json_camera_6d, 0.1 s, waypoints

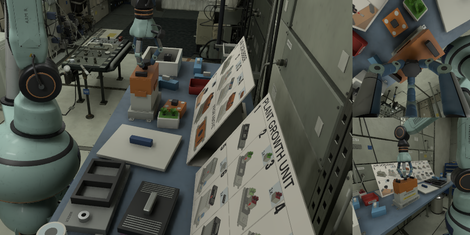R -109 -195 1086, -3 86 51, -98 8 -19, 32, tips 0 -24 146, 21 12 146, -21 12 146. Base. Camera 573, 3 -86 -51
{"arm": {"position": [-0.109, -0.195, 1.086], "rotation": [0.206, 0.506, -0.838, -0.978, 0.080, -0.192], "gripper": 0.032, "thumb": [0.000, -0.024, 0.146], "index": [0.021, 0.012, 0.146], "middle": [-0.021, 0.012, 0.146]}, "base": [0.000, 0.000, 0.000]}

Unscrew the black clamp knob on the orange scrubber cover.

{"arm": {"position": [-0.109, -0.194, 1.085], "rotation": [0.145, 0.510, -0.848, -0.989, 0.048, -0.140], "gripper": 0.039, "thumb": [0.000, -0.028, 0.147], "index": [0.025, 0.015, 0.146], "middle": [-0.024, 0.014, 0.146]}, "base": [0.000, 0.000, 0.000]}
